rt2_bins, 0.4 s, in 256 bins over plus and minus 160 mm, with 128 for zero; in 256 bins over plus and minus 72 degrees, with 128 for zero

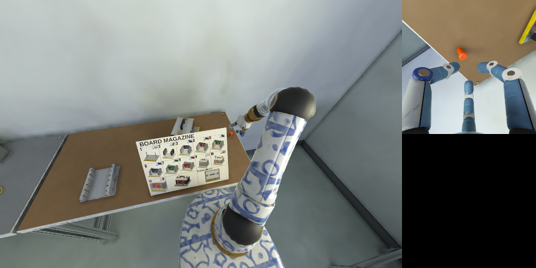R 562 -229 953, 43 19 -88, 75 46 47, 35, tips 0 -27 146, 22 13 146, -22 12 146. Base. Camera 16 131 1595, 64 -16 -75, -24 -97 0

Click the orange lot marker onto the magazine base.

0 125 119 116 136 123 119 186 128 128 128 128 128 128 128 128 128 128 128 128
